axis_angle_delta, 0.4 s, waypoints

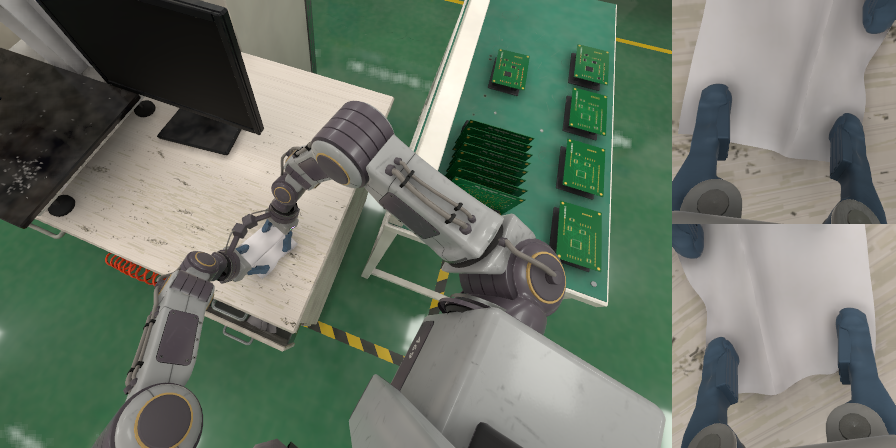R 444 -142 18, 7 46 -88, 99 -15 0, 64. L 456 -63 17, -7 -47 -88, -99 15 0, 64. Base. Camera 191 -46 682, 20 -30 -93, -83 -56 0

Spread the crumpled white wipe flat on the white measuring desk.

right position: -0.2 0.0 -0.2; rotation: -0.19 0.98 -0.05 0.1
left position: -0.1 0.1 -0.2
base: 0.0 0.0 0.0
